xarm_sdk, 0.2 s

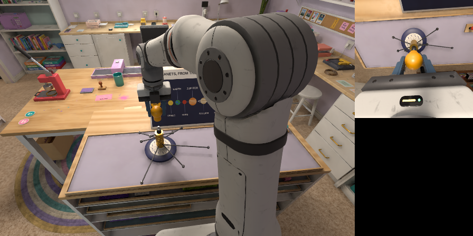R 506 163 236, 0 0 -100, 2 -100 0, 44. Base. Camera 6 141 658, 73 -8 -67, -11 -99 0
arm.set_servo_cartesian([506.3, 163.1, 235.8, 179.8, -0.1, 1.2])
arm.set_gripper_position(341)
base.move(0.0, 0.0, 0.0)

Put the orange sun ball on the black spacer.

arm.set_servo_cartesian([504.5, 164.4, 230.5, 179.9, -0.1, 1.2])
arm.set_gripper_position(266)
